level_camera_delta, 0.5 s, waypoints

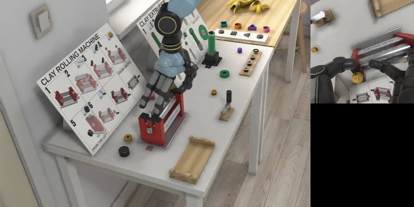R -4 804 1135, 1 100 0, -77 1 -63, 28, tips 0 -26 155, 30 113 166, 0 26 159, -30 122 160. Base. Camera 917, -6 59 80, 100 9 0

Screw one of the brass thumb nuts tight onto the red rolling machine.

R491502503500525500514t500489505i500513489m500504501r500503497 B501500499
